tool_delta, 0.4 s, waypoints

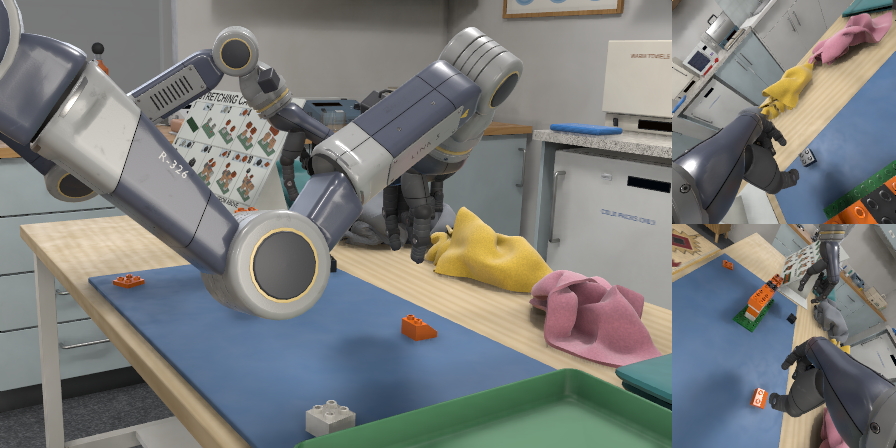R 89 218 881, 0 100 0, -37 0 93, 25, tips 15 19 125, 15 75 126, 7 43 75, -10 40 66, -21 39 59. L -32 202 1142, 0 100 0, -96 0 -28, 25, tips 15 -19 124, 15 -75 125, 6 -44 74, -10 -40 66, -21 -39 59. Base. Camera 338, 0 22 98, 100 -2 0

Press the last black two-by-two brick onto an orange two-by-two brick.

R486484556500500486500t500500500i499500500m500500500l500500500 L503480575500500500499t501500500i500500500m500500500r500500500l500500500 B500500500
